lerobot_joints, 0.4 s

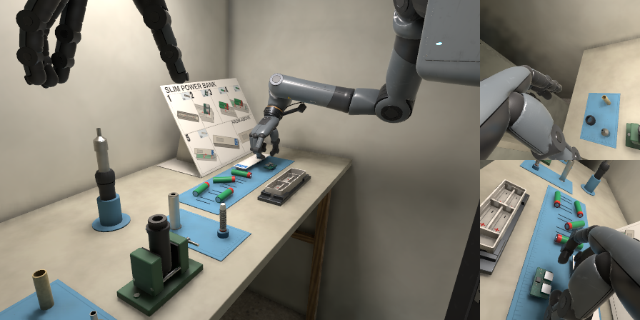R joints -20 26 39 99 70 -90 -64, 300 -522 839, -6 11 -99, 82 57 1, 24, tips 17 19 107, 26 74 109, 6 44 75, -13 40 67. L joints 78 57 -60 97 -118 78 -123, 602 71 1142, 0 0 -100, -100 0 0, 96, tips 17 13 122, 29 -106 123, 6 -107 125, -18 -107 121. Torso joints 740. Base. Camera 529 403 1159, -14 -93 -33, -99 15 1
{"right_j1.pos": -19.8, "right_j2.pos": 26.0, "right_j3.pos": 38.6, "right_j4.pos": 98.8, "right_j5.pos": 70.3, "right_j6.pos": -89.8, "right_j7.pos": -64.4, "right_grip.pos": 25, "right_thumb_x.pos": 17.4, "right_thumb_y.pos": 18.8, "right_thumb_z.pos": 107.3, "right_index_x.pos": 26.5, "right_index_y.pos": 73.9, "right_index_z.pos": 108.7, "right_middle_x.pos": 5.6, "right_middle_y.pos": 43.9, "right_middle_z.pos": 74.9, "right_ring_x.pos": -13.1, "right_ring_y.pos": 40.2, "right_ring_z.pos": 66.9, "left_j1.pos": 78.0, "left_j2.pos": 56.7, "left_j3.pos": -60.1, "left_j4.pos": 96.9, "left_j5.pos": -117.7, "left_j6.pos": 78.0, "left_j7.pos": -122.8, "left_grip.pos": 100, "left_thumb_x.pos": 16.9, "left_thumb_y.pos": 12.6, "left_thumb_z.pos": 122.0, "left_index_x.pos": 29.1, "left_index_y.pos": -106.0, "left_index_z.pos": 123.5, "left_middle_x.pos": 5.6, "left_middle_y.pos": -106.9, "left_middle_z.pos": 124.6, "left_ring_x.pos": -18.0, "left_ring_y.pos": -107.0, "left_ring_z.pos": 121.0, "t1.pos": 740.3, "forward.pos": 0.0, "left.pos": 0.0, "turn_left.pos": 0.0}

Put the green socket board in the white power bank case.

{"right_j1.pos": -19.8, "right_j2.pos": 25.8, "right_j3.pos": 38.2, "right_j4.pos": 98.6, "right_j5.pos": 70.1, "right_j6.pos": -89.4, "right_j7.pos": -64.8, "right_grip.pos": 25, "right_thumb_x.pos": 17.3, "right_thumb_y.pos": 18.7, "right_thumb_z.pos": 107.3, "right_index_x.pos": 26.6, "right_index_y.pos": 74.1, "right_index_z.pos": 108.7, "right_middle_x.pos": 5.6, "right_middle_y.pos": 43.1, "right_middle_z.pos": 75.0, "right_ring_x.pos": -13.1, "right_ring_y.pos": 40.3, "right_ring_z.pos": 67.1, "left_j1.pos": 78.0, "left_j2.pos": 56.7, "left_j3.pos": -60.1, "left_j4.pos": 96.9, "left_j5.pos": -117.7, "left_j6.pos": 78.0, "left_j7.pos": -122.8, "left_grip.pos": 100, "left_thumb_x.pos": 16.8, "left_thumb_y.pos": 12.6, "left_thumb_z.pos": 122.0, "left_index_x.pos": 29.1, "left_index_y.pos": -106.0, "left_index_z.pos": 123.5, "left_middle_x.pos": 5.6, "left_middle_y.pos": -106.9, "left_middle_z.pos": 124.6, "left_ring_x.pos": -18.0, "left_ring_y.pos": -107.0, "left_ring_z.pos": 121.0, "t1.pos": 740.3, "forward.pos": 0.0, "left.pos": 0.0, "turn_left.pos": 0.0}
